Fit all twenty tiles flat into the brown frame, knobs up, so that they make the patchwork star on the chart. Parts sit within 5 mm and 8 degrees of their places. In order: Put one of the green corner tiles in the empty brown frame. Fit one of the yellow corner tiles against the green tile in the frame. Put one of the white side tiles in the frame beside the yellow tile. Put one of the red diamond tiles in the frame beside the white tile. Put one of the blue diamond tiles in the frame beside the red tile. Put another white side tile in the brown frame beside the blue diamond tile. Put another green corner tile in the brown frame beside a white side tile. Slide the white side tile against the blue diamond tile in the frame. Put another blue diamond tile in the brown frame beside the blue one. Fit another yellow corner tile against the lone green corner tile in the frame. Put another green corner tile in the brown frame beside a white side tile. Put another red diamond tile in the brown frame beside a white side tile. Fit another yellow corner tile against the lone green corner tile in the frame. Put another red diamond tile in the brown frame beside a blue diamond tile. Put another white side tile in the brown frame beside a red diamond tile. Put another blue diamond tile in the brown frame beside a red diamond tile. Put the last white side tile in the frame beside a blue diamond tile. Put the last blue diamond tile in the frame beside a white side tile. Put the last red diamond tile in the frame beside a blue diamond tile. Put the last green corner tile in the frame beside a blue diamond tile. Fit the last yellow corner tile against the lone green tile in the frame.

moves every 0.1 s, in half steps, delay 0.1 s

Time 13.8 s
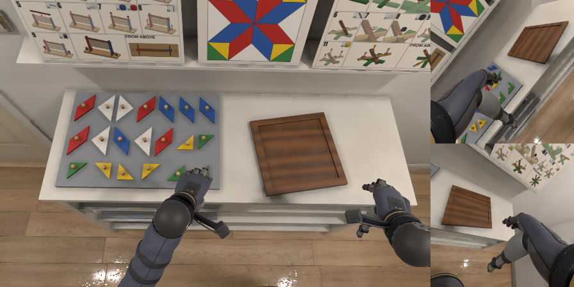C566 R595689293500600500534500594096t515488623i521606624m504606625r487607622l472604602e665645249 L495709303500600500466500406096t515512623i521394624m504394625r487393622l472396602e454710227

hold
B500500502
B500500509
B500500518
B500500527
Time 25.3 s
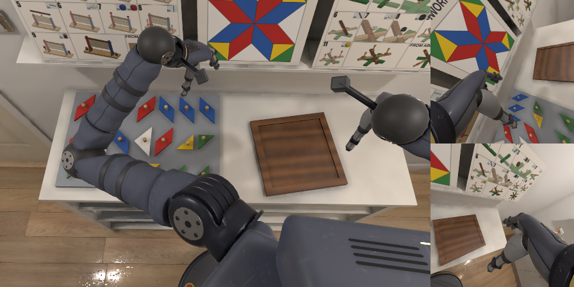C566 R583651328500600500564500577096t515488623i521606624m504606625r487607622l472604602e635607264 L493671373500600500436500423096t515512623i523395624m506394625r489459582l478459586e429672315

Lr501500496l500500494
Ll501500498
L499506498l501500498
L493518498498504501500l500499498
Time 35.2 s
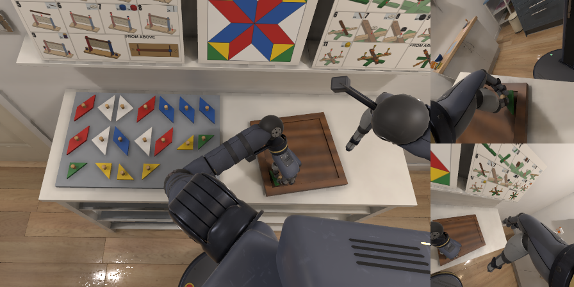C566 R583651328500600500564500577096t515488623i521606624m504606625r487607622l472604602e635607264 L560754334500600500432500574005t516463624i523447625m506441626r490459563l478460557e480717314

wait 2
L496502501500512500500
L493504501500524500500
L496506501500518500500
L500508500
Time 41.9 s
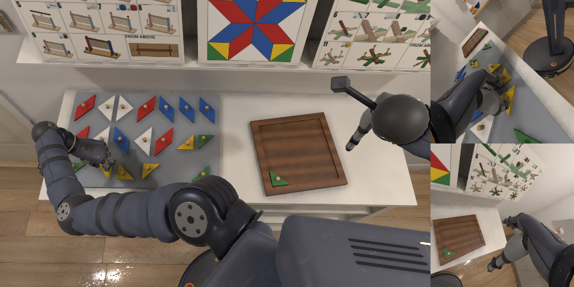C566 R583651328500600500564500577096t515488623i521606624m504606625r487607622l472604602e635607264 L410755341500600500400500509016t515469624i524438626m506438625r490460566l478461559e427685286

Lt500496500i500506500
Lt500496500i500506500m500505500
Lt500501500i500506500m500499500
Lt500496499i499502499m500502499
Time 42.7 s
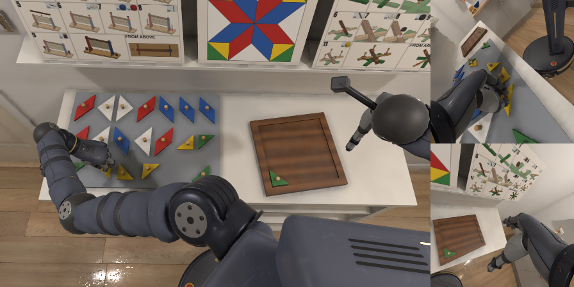C566 R583651328500600500564500577096t515488623i521606624m504606625r487607622l472604602e635607264 L410757341500600500400500509006t515465625i524446625m507441626r490459564l479461558e428685287

L502472499i499501500l500499499
L504466499
L517470498
L536476498
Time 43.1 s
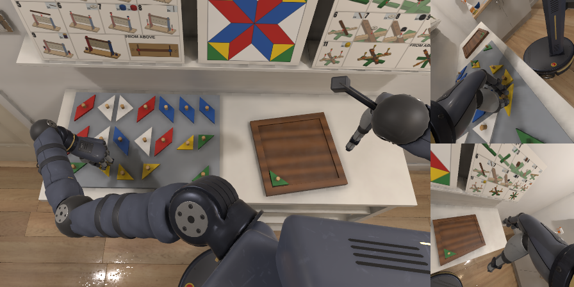C566 R583651328500600500564500577096t515488623i521606624m504606625r487607622l472604602e635607264 L410751341500600500400500509006t515465625i524446626m507442626r490459563l479460557e426684284

L559486501500498500500
L581494501
L599496501500496500500
L610496501
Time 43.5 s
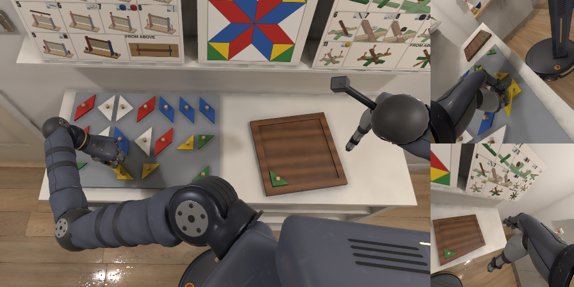C566 R583651328500600500564500577096t515488623i521606624m504606625r487607622l472604602e635607264 L423748341500600500400500508006t515465625i524446626m507442626r490459563l479460557e428686277

L612496503
L610496501500496497500e517518480
L606498500e517518483
L602502498
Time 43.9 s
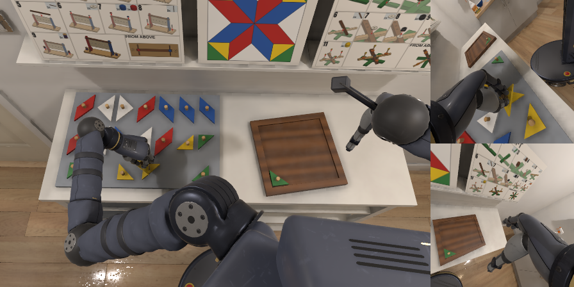C566 R583651328500600500564500577096t515488623i521606624m504606625r487607622l472604602e635607264 L447747342499600500400499505006t515465625i524446626m507442626r490459563l479460557e432691270

L605502498499496498500
L610500501
L610502501502498499500
L608504498502498499500
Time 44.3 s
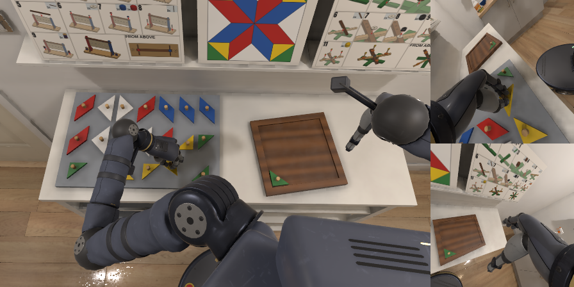C566 R583651328500600500564500577096t515488623i521606624m504606625r487607622l472604602e635607264 L471747341500600499400500503006t515465625i524446626m507442626r490459563l479460557e436696269

L608504496502496499500
L609502494
L609500494499498498500
L609498494499496498500e540538524
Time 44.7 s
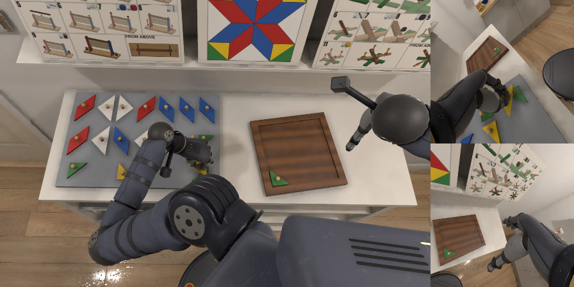C566 R583651328500600500564500577096t515488623i521606624m504606625r487607622l472604602e635607264 L495748341500600500400500501006t515465625i524446626m507442626r490459563l479460557e442703272

L608498498e548542530
L609498503502498499500e551540537
L609496503502498499500e556538539
L608496498500496500500e563538538
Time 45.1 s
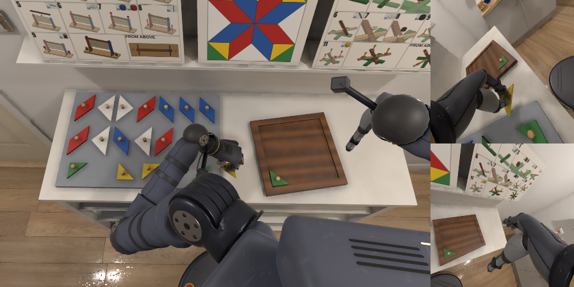C566 R583651328500600500564500577096t515488623i521606624m504606625r487607622l472604602e635607264 L520748340500600500400500499006t515465625i524446626m507442626r490459563l479460557e452712280

L609498497500496500500e569538536
L606500497e573534532
L597502498502498499500
L584500498
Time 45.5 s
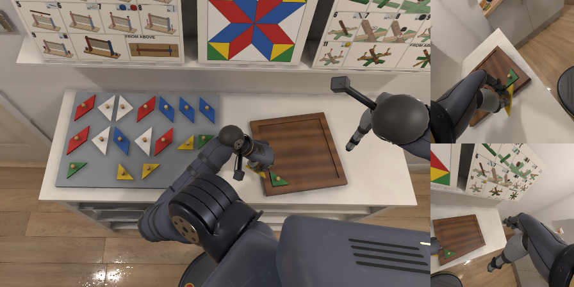C566 R583651328500600500564500577096t515488623i521606624m504606625r487607622l472604602e635607264 L544748340499600500400499497006t515465625i524446626m507442626r490459563l479460557e467720288

L568500499500498497500
L554502498
L534508499500498500500
L518514500
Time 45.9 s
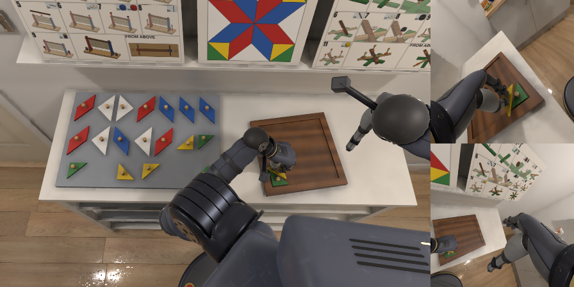C566 R584651328500600500564500577096t515488623i521606624m504606625r487607622l472604602e635607264 L560748340500600500400500496006t515465625i524446626m507442626r490459563l479460557e479723292

L507518499
L502520499
L499520498
L498514501
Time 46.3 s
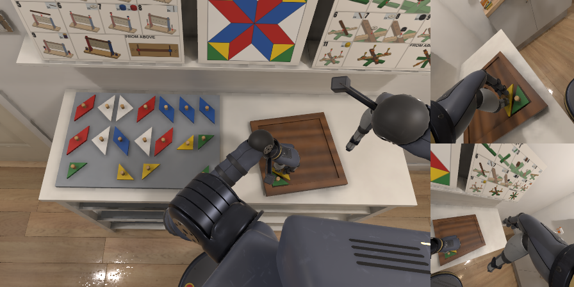C566 R583651328500600500564500577096t515488623i521606624m504606625r487607622l472604602e635607264 L562752340500600500400500495006t515465625i524446626m507442626r490459563l479460557e481724292

L498508501
L500504500
L500502500
hold
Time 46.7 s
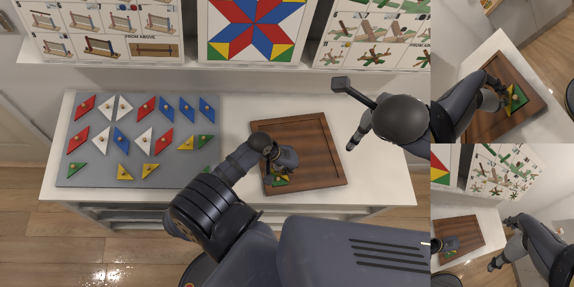C566 R583651328500600500564500577096t515488623i521606624m504606625r487607622l472604602e635607264 L562754340500600500400500495006t515465625i524446626m507442626r490459563l479460557e480724291

hold
L508502503500512500500e510500515
L518504505500524500500
L514504504500518500500
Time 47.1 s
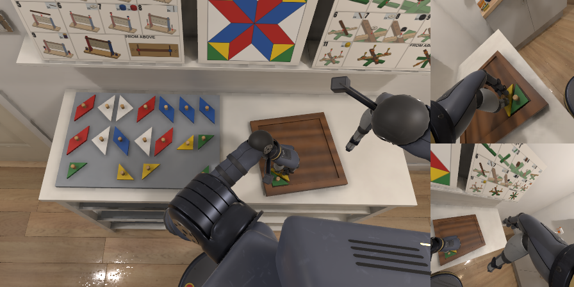C566 R583651328500600500564500577096t515488623i521606624m504606625r487607622l472604602e635607264 L564755340500600500400500501006t515465625i524446626m507442626r490459563l479460557e481724293

L506506500
L500508497
L499508496
L496506493
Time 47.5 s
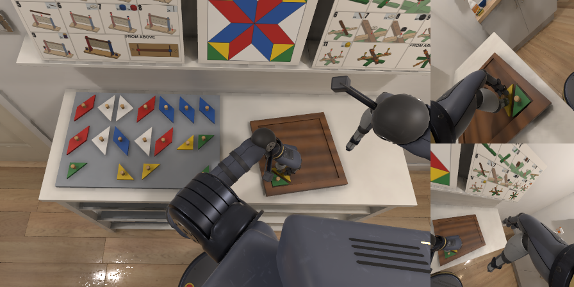C566 R583651328500600500564500577096t515488623i521606624m504606625r487607622l472604602e635607264 L565756340500600500400500507006t515465625i524446626m507442626r490459563l479460557e482723296

L492504488500498500500
L488502486500496500500
L489502488t499497499m500503499
L495502491t500499500i500501500m500501500
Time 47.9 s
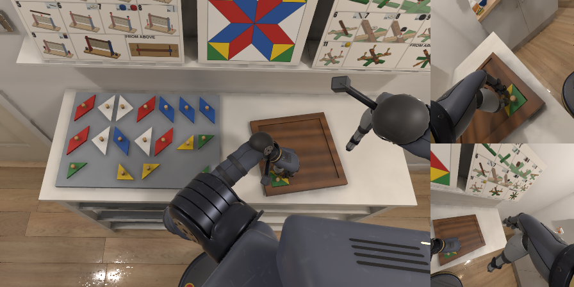C566 R584651328500600500564500577096t515488623i521606624m504606625r487607622l472604602e635607264 L563757338500600500400500505006t515465625i524446626m507442626r490459563l479460557e480723293

L500502497t500501500i500499500m500499500
L500502500500500500500t500502500i500497500m500498500
Lt500504500i500495500m500497500
L500500500t500505500i500495500m500496500
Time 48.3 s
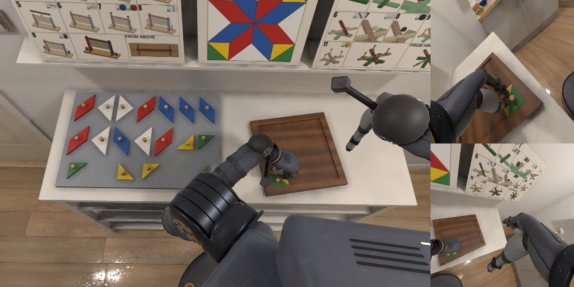C566 R584651328500600500564500577096t515488623i521606624m504606625r487607622l472604602e635607264 L563758337500600500400500505009t515466625i523444626m507439626r490459563l479460557e480723292

Lt500506500i500491500m500494499r500500502l500500501
Lm500497499l500500502
Lt500502499r500500502
Lt500500499r500500502
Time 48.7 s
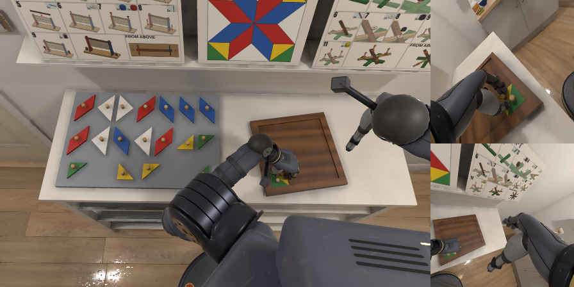C566 R583651328500600500564500577096t515488623i521606624m504606625r487607622l472604602e635607264 L563758337500600500400500505022t515472625i523435626m507434625r490459564l478460558e480723292

Ll500501501
hold
L500494500
L500486500
L496478501500498500500l501500500
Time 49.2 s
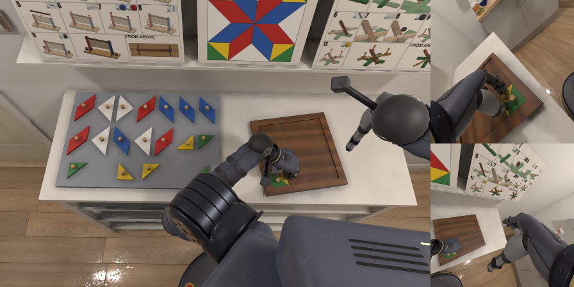C566 R583651328500600500564500577096t515488623i521606624m504606625r487607622l472604602e635607264 L563757337500600500400500505022t515472624i523434626m507435625r490460566l478461559e480723292

L491474502500496500500
L478476509500494500500
L462478517500490500500e481496493
L439478524500482500500e468492485
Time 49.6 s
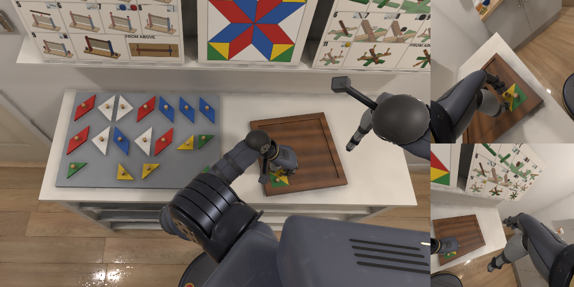C566 R584651328500600500564500577096t515488623i521606624m504606625r487607622l472604602e635607264 L559751339500600500400500501022t515472624i523434626m507435625r490460566l479461559e478723293

L422478529500476500500e456488480
L410488531500474500500e449484473
L406496532498474501500e450482467
L402500533498472501500e454482466
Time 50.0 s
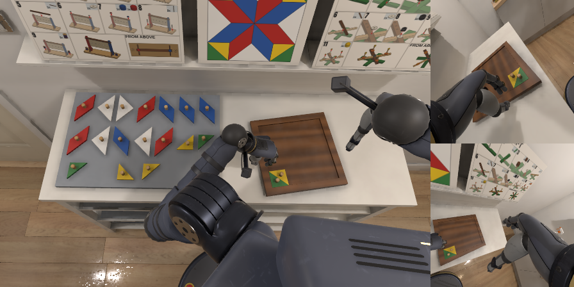C566 R583651328500600500564500577096t515488623i521606624m504606625r487607622l472604602e635607264 L541748346500600500401500483022t515472624i523434626m507435625r490460566l479461559e469720288

L401502536500472500500e460484466
L405500538501472502500
L407500539501472502500
L404502542500472500500
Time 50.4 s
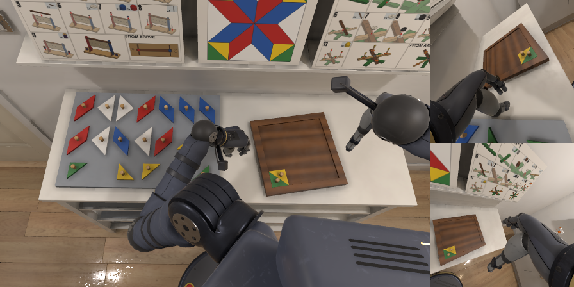C566 R583651328500600500564500577096t515488623i521606624m504606625r487607622l472604602e635607264 L520748354500600500408500462022t515472624i523434626m507435625r490460566l479461559e460717281

L401504542500472500500e482488486
L402502543500472503500e488492492
L406500545500472503500
L404498545500472500500
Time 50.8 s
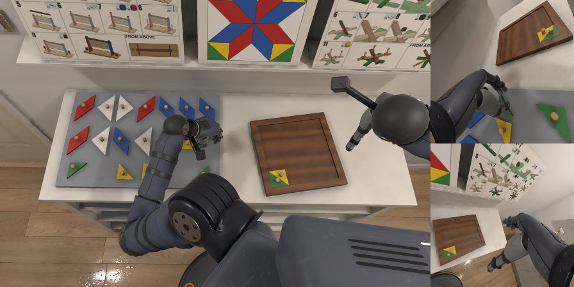C566 R583651328500600500564500577096t515488623i521606624m504606625r487607622l472604602e635607264 L498748364500600500418500443022t515472624i523434626m507435625r490460566l479461559e455714278

L400496540500472500500
L400496535501472502500
L403498532501472502500
L403498535500470503500
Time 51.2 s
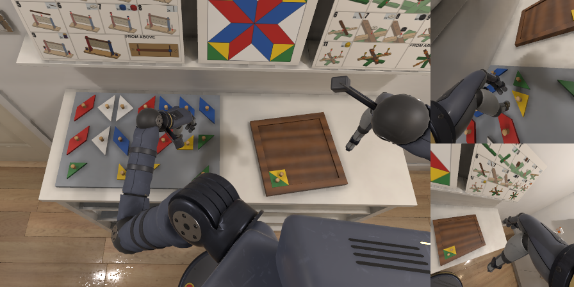C566 R583651328500600500564500577096t515488623i521606624m504606625r487607622l472604602e635607264 L476747372501600500432500426022t515472624i523434626m507435625r490460566l479461559e451711279

L403498538498470501500e492494521
L404500539500472500500
L405500541501472502500
L405498541501472502500
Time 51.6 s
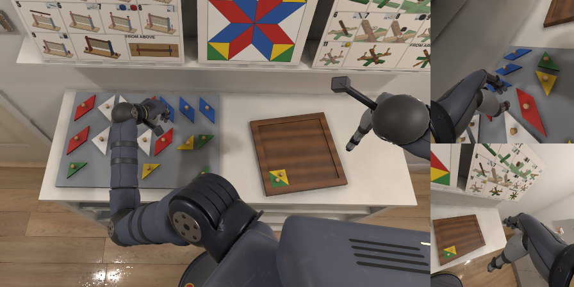C566 R583651328500600500564500577096t515488623i521606624m504606625r487607622l472604602e635607264 L454747381501600500451500413022t515472624i523434626m507435625r490460566l479461559e449709283

L405496538501472502500
L406498535500472503500
L406502535500472503500
L405502538501472502500
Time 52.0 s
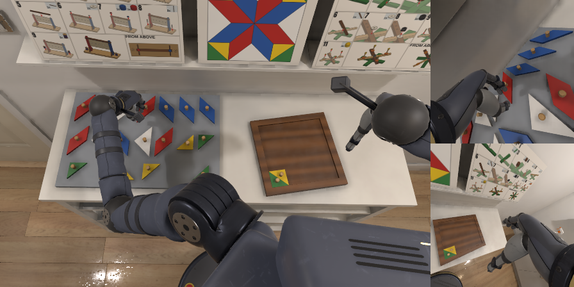C566 R583651328500600500564500577096t515488623i521606624m504606625r487607622l472604602e635607264 L433747390500600500471500404022t515472624i523434626m507435625r490460566l479461559e445706291

L407500539501472502500
L413504537501474502500
L423508531500476503500
L439510524500482503500
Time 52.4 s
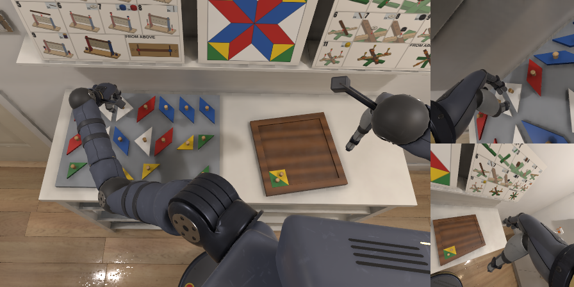C566 R583651328500600500564500577096t515488623i521606624m504606625r487607622l472604602e635607264 L413748398501600500491500400022t515472624i523434626m507435625r490460566l479461559e442701302

L456510520501488502500
L474510512501492502500
L488508508
L496506501498498501500
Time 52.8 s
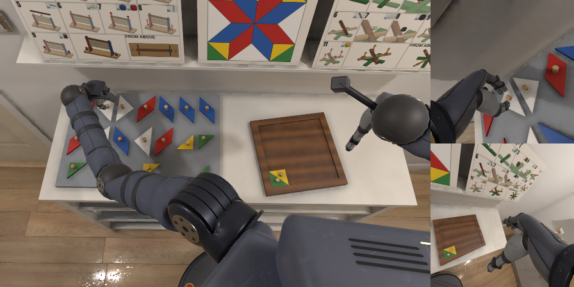C566 R583651328500600500564500577096t515488623i521606624m504606625r487607622l472604602e635607264 L404750402501600500499500400022t515472624i523434626m507435625r490460566l479461559e442696310

L500504500
L500502500501500502500
hold
hold
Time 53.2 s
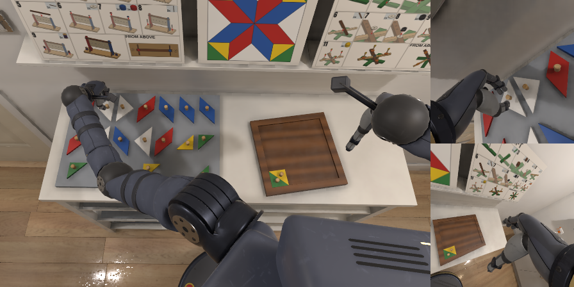C566 R583651328500600500564500577096t515488623i521606624m504606625r487607622l472604602e635607264 L404751402500600500500500400022t515472624i523434626m507435625r490460566l479461559e442696310

hold
L503514500
L505528503t500497500i500505500m499504500
L505528503t500496500m499505500
L501520502i500506500m500505500
